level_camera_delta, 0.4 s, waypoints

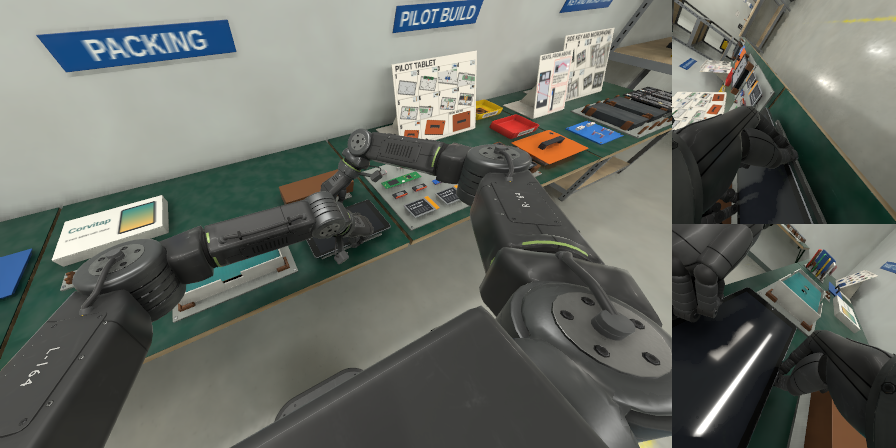R -4 491 457, 2 100 -7, -90 -1 -43, 0, tips 12 34 104, 14 43 105, 5 37 57, -8 34 51, -18 34 46. L 55 493 340, -8 99 15, -90 0 -43, 0, tips 16 -34 105, 15 -43 106, 6 -36 62, -8 -34 55, -18 -33 49. Base. Camera 525, 0 77 63, 100 0 0

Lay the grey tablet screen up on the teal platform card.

R502494496499500500500t502504499i501495498m500500500r500500500l500500501 L497494505501500500500t497493498i500506498m500500497r500500497l500500498
